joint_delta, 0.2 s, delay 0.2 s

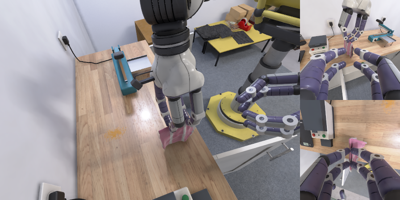R joints 101 0 -82 34 -81 90 -37, 953 -3 1032, 9 28 -96, -29 -91 -29, 0, tips 30 -11 236, 29 14 235, -29 11 235, -29 -13 235. L joints 70 50 -59 122 -125 52 -57, 787 125 1061, 68 -60 -42, -66 -75 0, 28, tips 29 27 234, 29 -27 235, -29 -27 235, -29 27 234. Torso joints 529. Camera 1152 145 1469, -34 -51 -79, -76 64 -8

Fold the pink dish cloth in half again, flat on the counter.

R500501500501500499501500t500532483i500456476m500458476r500543476 L500500500500500500500501i500500500m500500500r500499500
